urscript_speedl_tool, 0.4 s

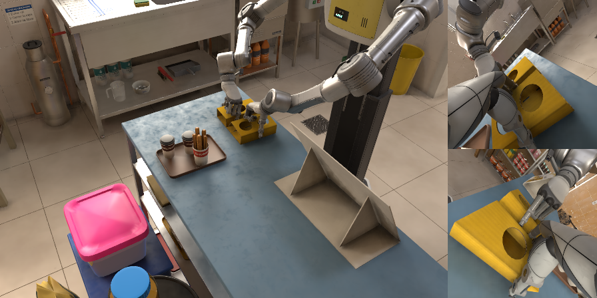R 26 1032 1411, -23 97 -12, 46 0 -89, 69, tips 9 -8 133, 17 108 136, 6 47 80, -11 44 72. L 125 1020 1320, -18 98 -1, 45 7 -89, 83, tips 8 18 129, 16 -114 133, 7 -47 80, -11 -43 71. Base. Camera 1055, 0 66 75, 100 0 0

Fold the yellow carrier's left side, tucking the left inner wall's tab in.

speedl(in_tool([0.000, 0.000, 0.000, 0.00, 0.00, 0.00]), a=5) # right
rq_move(64) # right
set_thumb([0.000, 0.000, 0.000]) # right
set_index([-0.002, 0.002, -0.003]) # right
set_middle([0.000, 0.000, 0.000]) # right
set_ring([0.000, 0.000, 0.000]) # right
speedl(in_tool([0.000, 0.000, 0.000, 0.00, 0.00, 0.00]), a=5) # left
rq_move(99) # left
set_thumb([0.003, -0.034, 0.011]) # left
set_index([0.000, 0.027, 0.007]) # left
set_middle([0.001, 0.010, -0.019]) # left
set_ring([0.000, -0.002, -0.005]) # left
set_base([0.000, 0.000, 0.000])
